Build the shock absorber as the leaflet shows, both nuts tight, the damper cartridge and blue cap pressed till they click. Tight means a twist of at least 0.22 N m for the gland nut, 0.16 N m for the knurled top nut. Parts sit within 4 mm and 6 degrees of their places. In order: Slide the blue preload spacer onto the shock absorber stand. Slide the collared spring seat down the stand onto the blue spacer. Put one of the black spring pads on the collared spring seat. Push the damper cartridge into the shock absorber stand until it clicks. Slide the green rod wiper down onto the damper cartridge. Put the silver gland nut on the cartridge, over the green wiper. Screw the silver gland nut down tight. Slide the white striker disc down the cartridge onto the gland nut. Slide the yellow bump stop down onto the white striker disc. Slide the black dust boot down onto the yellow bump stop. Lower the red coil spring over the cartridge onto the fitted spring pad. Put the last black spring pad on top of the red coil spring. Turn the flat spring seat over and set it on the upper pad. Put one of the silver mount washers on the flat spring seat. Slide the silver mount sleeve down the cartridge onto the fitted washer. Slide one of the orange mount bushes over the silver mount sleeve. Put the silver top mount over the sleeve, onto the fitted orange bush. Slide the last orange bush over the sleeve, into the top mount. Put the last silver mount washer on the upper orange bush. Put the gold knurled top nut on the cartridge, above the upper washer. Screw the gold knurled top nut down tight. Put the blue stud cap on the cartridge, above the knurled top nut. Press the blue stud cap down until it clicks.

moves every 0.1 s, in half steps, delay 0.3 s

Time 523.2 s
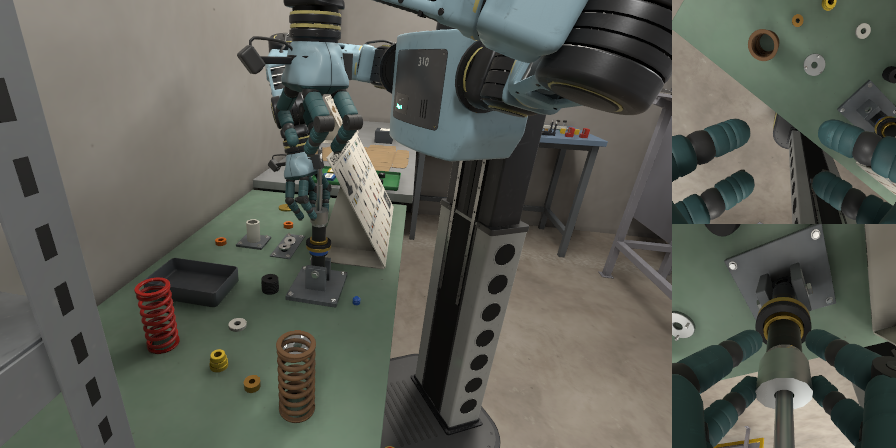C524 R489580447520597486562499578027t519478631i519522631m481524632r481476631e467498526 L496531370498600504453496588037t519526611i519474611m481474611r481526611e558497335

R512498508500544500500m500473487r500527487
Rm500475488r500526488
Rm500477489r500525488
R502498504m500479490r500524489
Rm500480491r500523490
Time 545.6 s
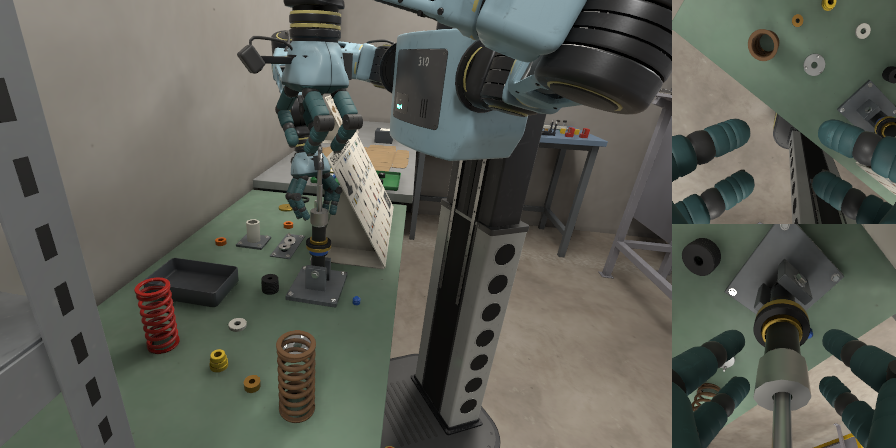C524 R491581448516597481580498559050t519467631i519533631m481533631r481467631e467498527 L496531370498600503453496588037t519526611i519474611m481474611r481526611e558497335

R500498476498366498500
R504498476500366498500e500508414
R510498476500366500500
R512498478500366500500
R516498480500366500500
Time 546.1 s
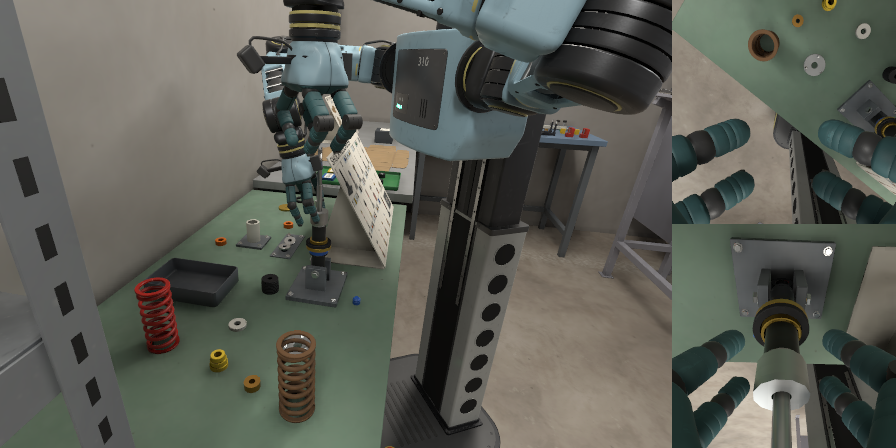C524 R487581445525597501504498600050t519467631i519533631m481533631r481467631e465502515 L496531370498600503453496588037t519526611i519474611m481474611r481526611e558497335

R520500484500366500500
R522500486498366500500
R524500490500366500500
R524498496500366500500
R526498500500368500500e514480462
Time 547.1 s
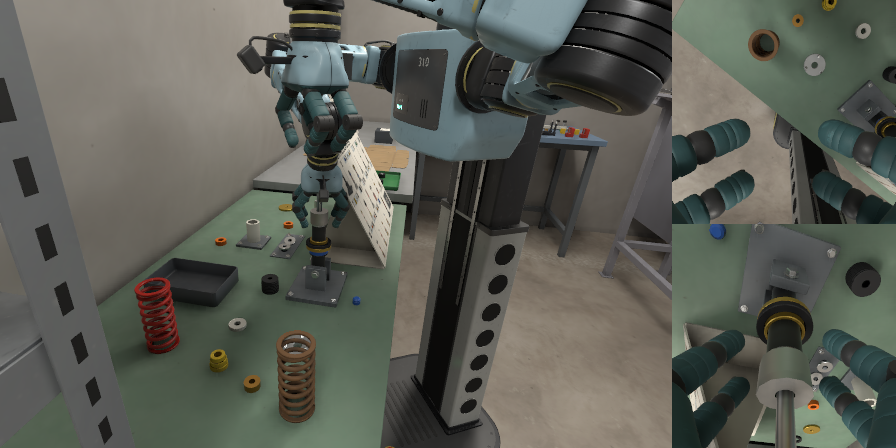C524 R492581436493597524402498479050t519467631i519533631m481533631r481467631e470501489 L496531370498600504453496588037t519526611i519474611m481474611r481526611e558497335

R514500524502368500500
R510500526502368500500
R506500528500370500500
R504500526500382500500
R500498524500400500500t500506500i500494500m500494500r500506500
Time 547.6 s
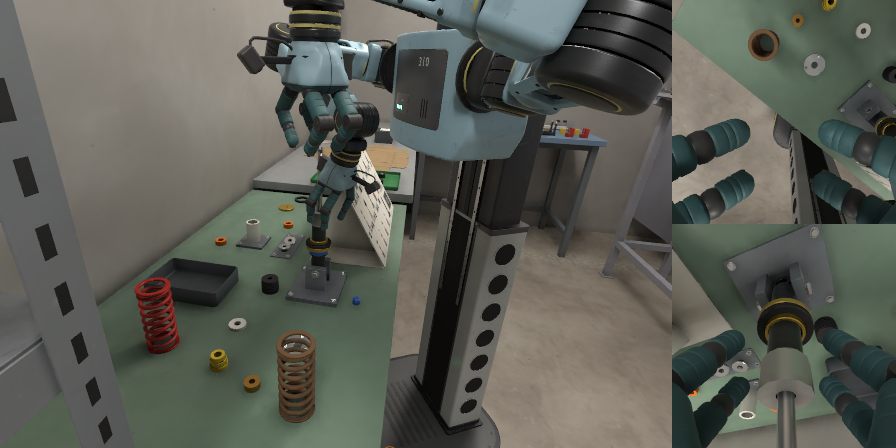C524 R497581438476597509457498410050t519467631i519533631m481533631r481467631e470496490 L496531370498600504453496588037t519526611i519474611m481474611r481526611e558497335

R500498516502432500500t500502500i500497500m500497500r500504500
Rt500510498i500484497m500484497r500516497
Rt500505500i500495500m500495500r500505500
Rt500505500i500496500m500501500r500504500
R502500504t500500501i500500501m500498500
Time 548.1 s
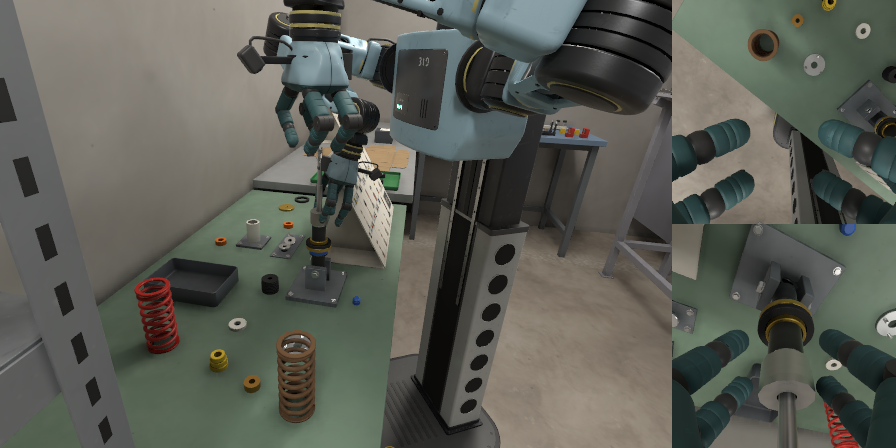C524 R499581443477597490534498406043t519470631i519530631m481530631r481471631e468490500 L496531370498600504453496588037t519526611i519474611m481474611r481526611e558497335

Rt500509497i500485495m500483495r500517495
Rt500518494i500472489m500469489r500529489
Rt500519492i500471486m500466486r500532485
Rt500508497i500487494m500471489r500527489
Rt500488505i500520508m500495500r500501500
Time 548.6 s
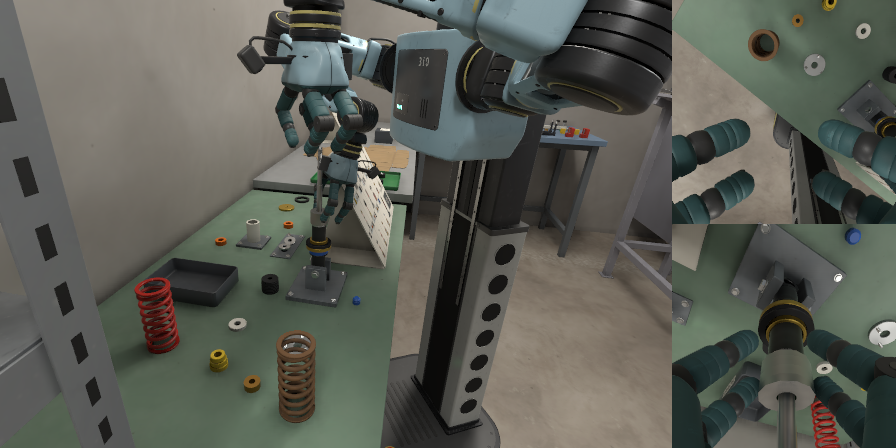C524 R499581443477597490537499407026t519478630i519520630m481527631r481476631e468490500 L496531370498600504453496588037t519526611i519474611m481474611r481526611e558497335

Rm500494500
Rt500490504m500493501r500502501
Rm500491500
Rm500490499r500504500
Rm500490498r500505499
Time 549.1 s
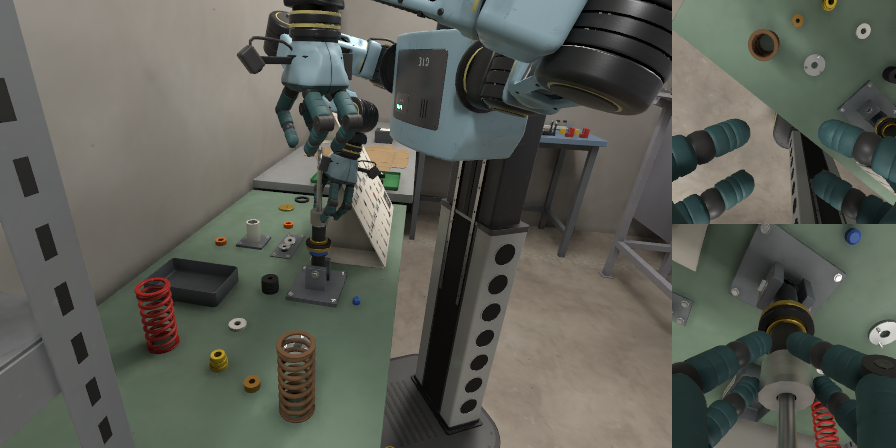C524 R499581443477597490537499407020t519480630i519517630m481527632r481475631e468490500 L496531370498600504453496588037t519526611i519474611m481474611r481526611e558497335

Rm500489498r500506499
R500500502500504500500m500488497
R502500500500522500500r500507499
R504500494500546500500m500487497r500507498
R502502488500578500500m500486496r500508498
R502502484500606500500
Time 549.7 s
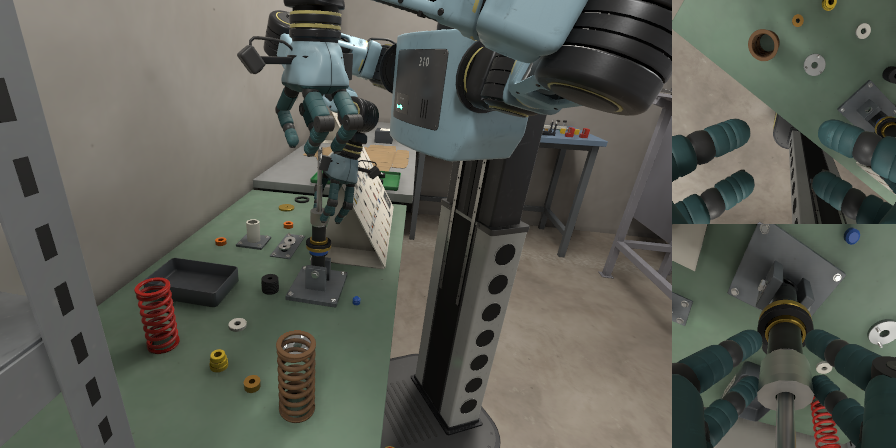C524 R499581442477597490536499407027t519478631i519522631m481526632r481475632e468490500 L496531370498600504453496588037t519526611i519474611m481474611r481526611e558497335

R498502480498622500500m500485496r500509498
R494502480498630500500m500484496
R490500482498634500500m500484495r500510497
R486500484500636500500m500483495r500511497
R484500488500636500500
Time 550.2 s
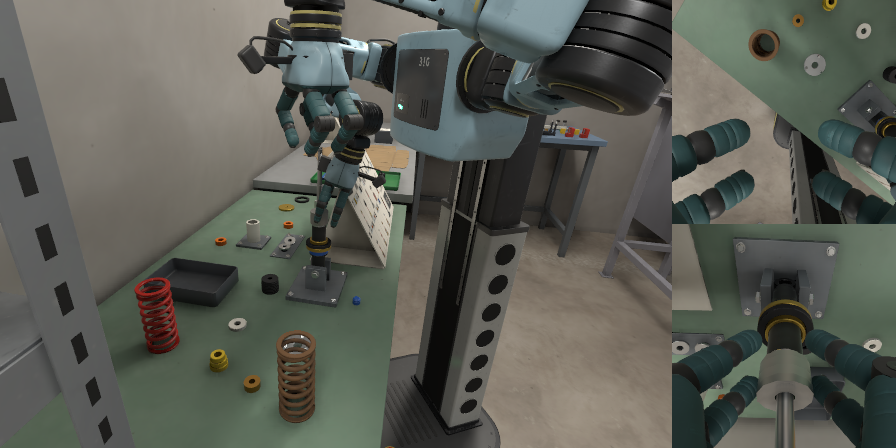C524 R498581439475597504478499402027t519478631i519522631m481526632r481475632e470495493 L497531370498600504453496588037t519526611i519474611m481474611r481526611e558497335

R480500490500634502500m500482495r500512497e500518496
R478500496500634502500m500482494
R476500498500634502500m500481494r500513496
R476500504500636500500r500514496
R476500508500636500500m500481494
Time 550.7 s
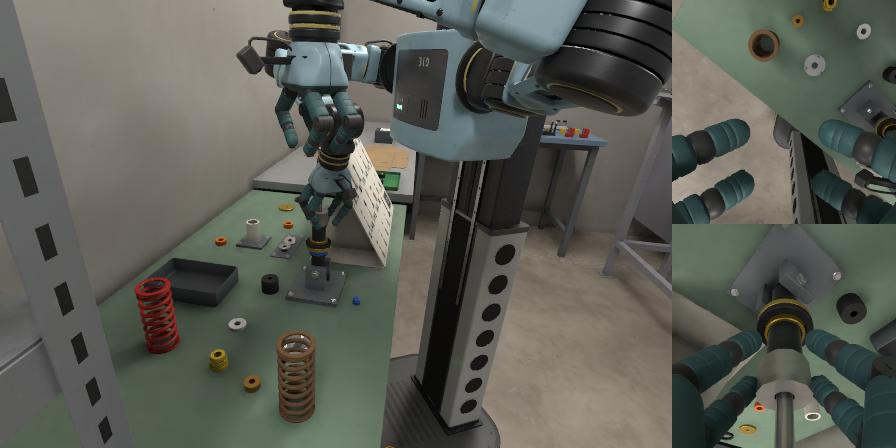C524 R493581436488597522410499457027t519478631i519522631m481525632r481475632e470501489 L496531370498600504453496588037t519526611i519474611m481474611r481526611e558497335

R476500514500636500500m500480493r500515496
R478500516500634500500r500516495
R482500520500634500500m500480493r500517495
R486498524500636500500m500480493r500518495
R490498526500636500500m500479493e490490580
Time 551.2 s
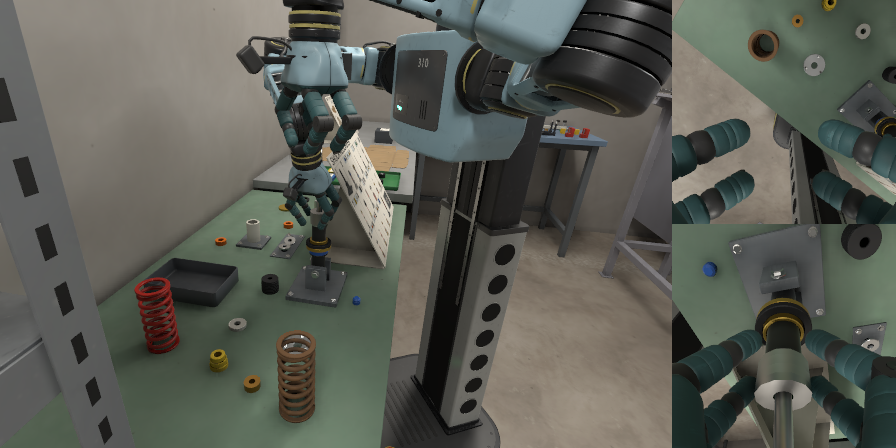C524 R488581438510597523411499545027t519478631i519522631m481524631r481474632e468504494 L496531370498600504453496588037t519526611i519474611m481474611r481526611e558497335

R494498528500634500500r500519494e494486582
R498498528500634500500r500520494e498486586
R504498528500634500500m500479493r500521494
R508498528500634500500r500522493
R512498526500632498500r500523493
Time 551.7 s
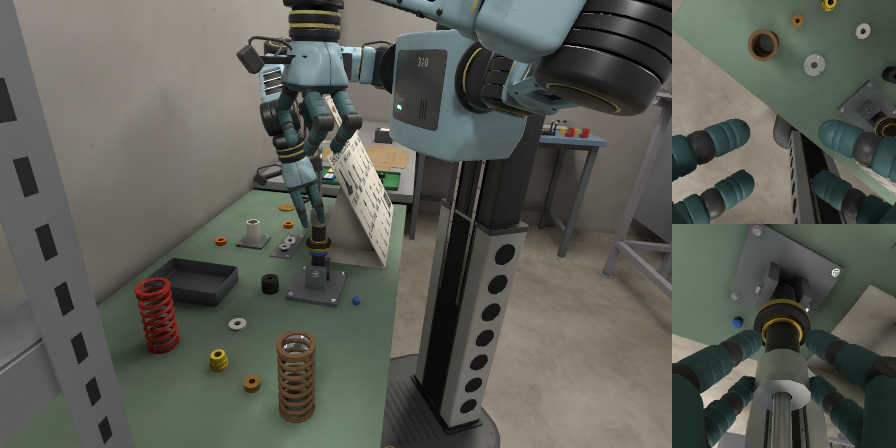C524 R486581443524597506481499598027t519478631i519522631m481523631r481474632e465503509 L496531370498600504453496588037t519526611i519474611m481474611r481526611e558497335

R514498524500632498500m500478493
R518500522500630498500r500524492
R518500518500620498500r500525492
R516500514500602498500t500494500i500506500m500484494r500520493e506490516
R512500510500568498500t500488500i500512500m500490496r500513495e502492508
